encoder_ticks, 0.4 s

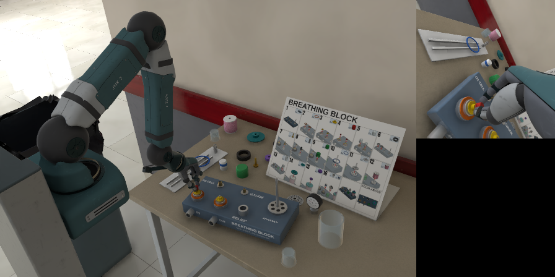R joints 0 56 137 -52 -22, 437 4 104, 7 -23 -97, 95 31 0, 2, tips 15 34 124, 16 58 126, 6 44 68. Torso joints 840. Base. Camera -282 -839 996, 58 61 -54, 66 -74 -12
2043,2681,3609,1457,1793,2,15,34,124,16,58,126,6,44,68,840,0,0,2048

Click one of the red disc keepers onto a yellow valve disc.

2043,2687,3606,1454,1793,0,15,38,123,16,54,124,6,44,69,840,0,0,2048
